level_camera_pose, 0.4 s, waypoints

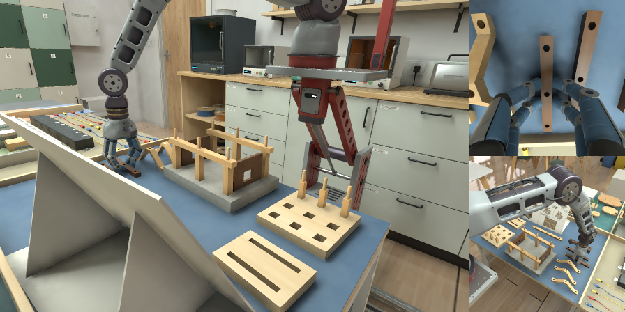R -334 340 783, 0 100 0, -67 0 -74, 11, tips 18 -13 146, 18 14 146, -18 13 146, -18 -14 146. Base. Camera 356, 1 36 93, 100 -3 0
R416585446500600500433500426011t500500500i500500500m500500500r500500500 B500500500

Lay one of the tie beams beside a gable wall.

R418546446500600500437500423000t500525486i500465479m500464478r500535478
